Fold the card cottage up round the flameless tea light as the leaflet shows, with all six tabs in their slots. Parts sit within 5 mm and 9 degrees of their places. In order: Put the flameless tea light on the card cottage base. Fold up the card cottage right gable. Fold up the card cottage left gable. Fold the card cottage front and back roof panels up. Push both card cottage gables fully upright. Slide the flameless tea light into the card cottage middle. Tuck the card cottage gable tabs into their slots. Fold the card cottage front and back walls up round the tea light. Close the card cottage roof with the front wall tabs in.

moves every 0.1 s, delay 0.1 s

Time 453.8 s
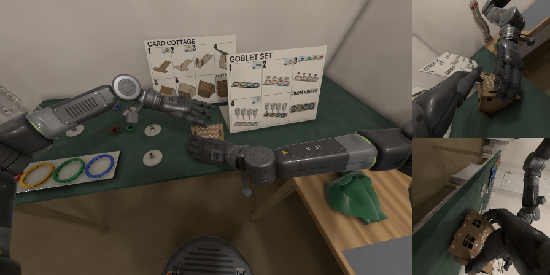C551 R498603326489550586401499488096t515480619i521610622m504609623r488608621l472604602e601553283 L482591336531595504406531489000t554399579i528400626m504379625r482356598l460378587e387558284 E503540

Rt500514504i500492503m500496501r500499500 Lm500503500
Rt500514504i500490504m500493502l501498501 Lm500503500
Rt499512503i500488505 Lt500500501m500503500
Ri500486505m500491502 Lt500500502m500504501
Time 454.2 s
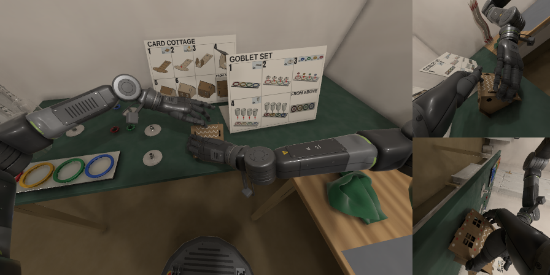C550 R498603326489549586401499488096t516485621i521611622m504610623r487608621l473601604e601553283 L482591336531595504406531489000t553399581i528400626m504384626r482356598l460378587e386558284 E503540

Rt498511502 Lm500504501
hold
Lm500502500
L500499499m500502500
L500500499
L500502499m500502500
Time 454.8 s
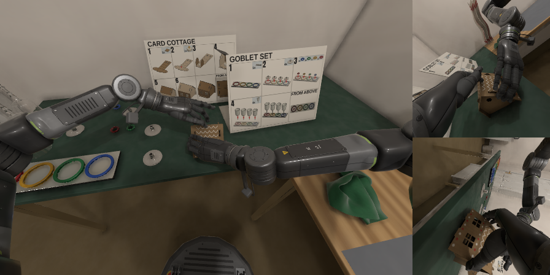C550 R498603326489550586401499488096t516485621i521611622m504610624r487608621l473600604e601553283 L482591336531595504406531489000t553400582i528400626m504389627r482356598l460378587e387559284 E503540

L500503499
L500503499m500502500
L500503500
L501503500m500502499
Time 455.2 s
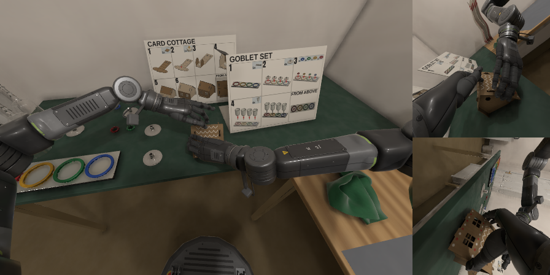C550 R498603326489550586401499488096t516485621i521611622m504610624r487608621l473600604e601553283 L482593336531595504406531489000t553400582i529399626m504391627r482356598l460378587e386559284 E503540

L501503500
Rt497510502 L501503499m500502499
R501498499 Lm500503500
R501497499 Lm500503500
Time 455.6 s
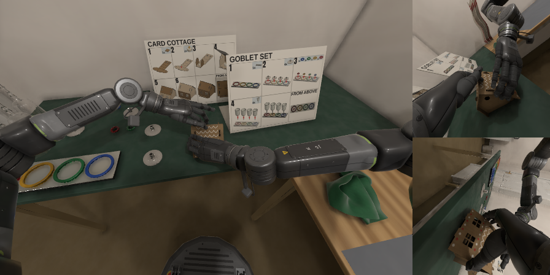C550 R498603326489550586401499488096t515484621i521611622m504610624r487608621l473601604e601553283 L482594336531595504406531489000t553400582i529398625m504394626r482356598l460378587e387560284 E503540

R501496499 Lm500504500
R501496498 Lm500505500
R500496497i500487504r501495502 Lm501506500
R500496497 Lm501507500
